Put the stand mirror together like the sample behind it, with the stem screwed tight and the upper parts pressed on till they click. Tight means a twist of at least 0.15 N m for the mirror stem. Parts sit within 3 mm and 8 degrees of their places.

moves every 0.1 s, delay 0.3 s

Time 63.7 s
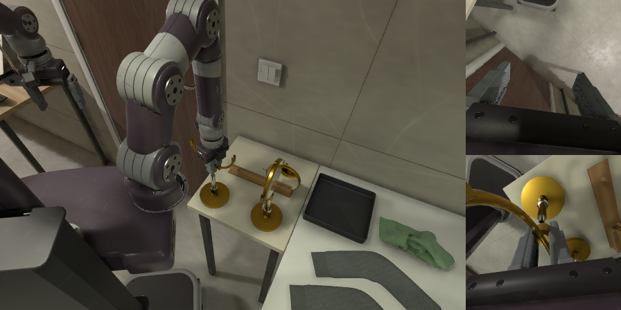C548 R486681398500600500572500569021e482555390 L382621405500600499400500491094e367531347

R500505500e503505507
hold
hold
hold
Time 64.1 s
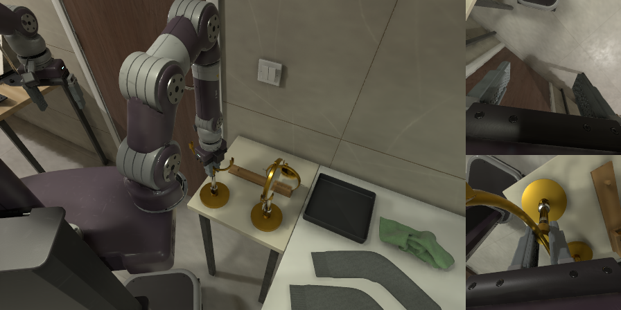C548 R484685399500600500572500569021e482559394 L382621405500600499400500491094e367531347

R499504499
R499508499
R499510499
R499509499
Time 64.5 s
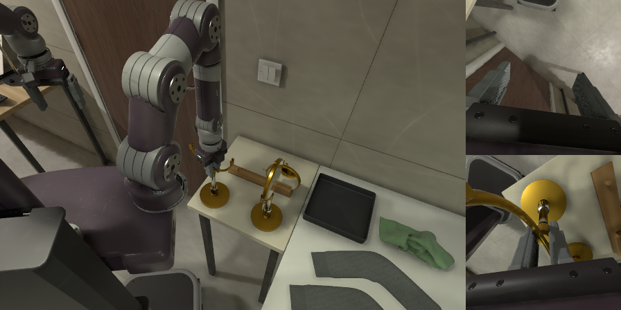C548 R484686399500600500572500569021e482560394 L382621405500600499400500491094e367531347

R499506498
R499505499500500500500
hold
hold
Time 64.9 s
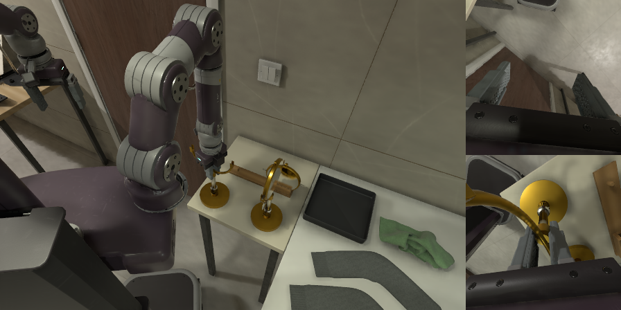C548 R485689399500600500572500569021e483563396 L382621405500600499400500491094e367531347

R499501499
R499498499
hold
hold
hold
